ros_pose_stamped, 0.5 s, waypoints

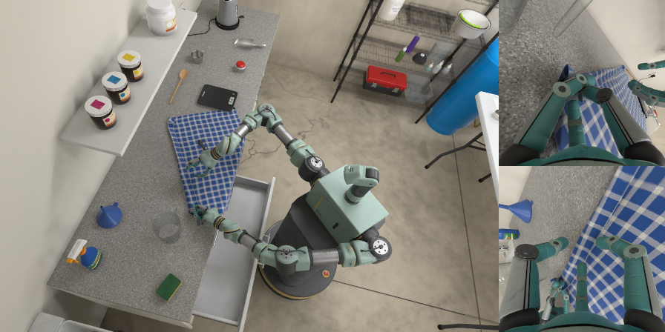R 482 -556 999, 66 -22 -72, -68 23 -69, 48, tips 0 -32 147, 28 16 146, -28 16 147. L 561 -396 941, 34 -89 -31, -5 -35 94, 15, tips 0 -9 140, 4 16 142, 20 -7 137. Camera 765 154 2348, -34 -38 -86, -84 53 10
right_pose: {position: {x: 0.4819, y: -0.5565, z: 0.9994}, orientation: {x: -0.542, y: 0.753, z: -0.305, w: 0.216}}
right_gripper: {position: 0.0483}
right_thumb: {thumb_x: 0.0000, thumb_y: -0.0319, thumb_z: 0.1465}
right_index: {index_x: 0.0282, index_y: 0.0164, index_z: 0.1464}
right_middle: {middle_x: -0.0276, middle_y: 0.0160, middle_z: 0.1466}
left_pose: {position: {x: 0.5614, y: -0.3965, z: 0.9408}, orientation: {x: 0.805, y: 0.079, z: 0.158, w: 0.566}}
left_gripper: {position: 0.0155}
left_thumb: {thumb_x: 0.0000, thumb_y: -0.0093, thumb_z: 0.1404}
left_index: {index_x: 0.0035, index_y: 0.0163, index_z: 0.1417}
left_middle: {middle_x: 0.0200, middle_y: -0.0071, middle_z: 0.1366}

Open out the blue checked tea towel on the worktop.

right_pose: {position: {x: 0.4946, y: -0.5449, z: 0.9644}, orientation: {x: -0.559, y: 0.740, z: -0.299, w: 0.224}}
right_gripper: {position: 0.0486}
right_thumb: {thumb_x: 0.0000, thumb_y: -0.0322, thumb_z: 0.1470}
right_index: {index_x: 0.0282, index_y: 0.0164, index_z: 0.1463}
right_middle: {middle_x: -0.0274, middle_y: 0.0165, middle_z: 0.1465}
left_pose: {position: {x: 0.5615, y: -0.3965, z: 0.9408}, orientation: {x: 0.805, y: 0.079, z: 0.158, w: 0.566}}
left_gripper: {position: 0.0457}
left_thumb: {thumb_x: 0.0000, thumb_y: -0.0228, thumb_z: 0.1279}
left_index: {index_x: -0.0309, index_y: 0.0173, index_z: 0.1148}
left_middle: {middle_x: 0.0303, middle_y: 0.0172, middle_z: 0.1168}
